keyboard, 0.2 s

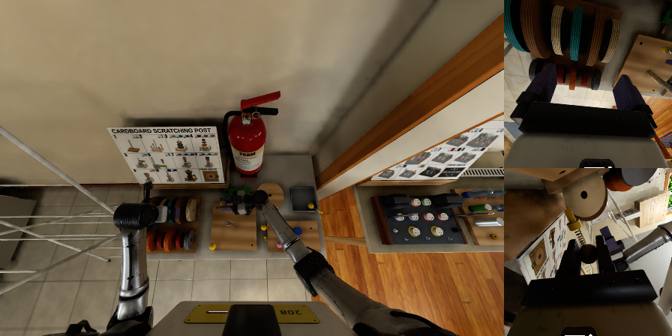R -131 780 123, -99 14 -8, 6 -17 -98, 27. L -347 683 72, -1 99 14, 100 1 1, 94. Base. Head 0 69. Camera 872, 0 93 36, 100 0 0

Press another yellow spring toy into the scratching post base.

R> a31 f6 s2 x27
